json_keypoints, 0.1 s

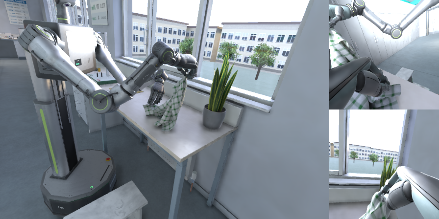R 798 -122 1219, 15 63 -76, 85 31 42, 0, tips 16 51 146, 26 57 149, 2 58 150, -15 58 145, -33 59 130. L 582 41 961, -31 -33 -89, -24 94 -26, 0, tips 19 -51 148, 26 -60 150, 7 -61 151, -15 -58 144, -33 -60 130. Camera 738 -1000 1380, -4 91 -41, 99 8 9
{"right": {"points": [780.0, -197.7, 1309.9, 789.2, -124.9, 1214.4, 806.2, -118.7, 1222.9], "thumb": [16.4, 51.3, 145.8], "index": [25.7, 57.1, 148.6], "middle": [2.2, 57.5, 149.7], "ring": [-14.7, 57.5, 145.0], "little": [-32.8, 59.5, 130.3]}, "left": {"points": [618.6, 80.0, 1068.6, 579.5, 50.2, 958.7, 584.3, 31.5, 963.9], "thumb": [19.3, -51.2, 148.2], "index": [25.8, -60.3, 149.7], "middle": [7.2, -61.0, 151.3], "ring": [-14.6, -57.6, 144.2], "little": [-33.1, -60.1, 130.3]}}

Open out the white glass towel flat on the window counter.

{"right": {"points": [779.7, -196.9, 1310.3, 788.9, -124.3, 1214.7, 806.0, -118.2, 1223.1], "thumb": [23.0, 83.4, 128.0], "index": [22.2, 35.8, 138.0], "middle": [5.6, 45.5, 142.8], "ring": [-14.7, 57.8, 145.0], "little": [-32.5, 59.9, 129.9]}, "left": {"points": [604.5, 122.6, 1102.6, 574.1, 82.6, 993.2, 580.0, 64.6, 999.9], "thumb": [23.5, -92.0, 125.8], "index": [22.3, -35.6, 137.5], "middle": [6.3, -45.4, 142.9], "ring": [-14.6, -58.0, 144.3], "little": [-32.9, -60.6, 129.9]}}
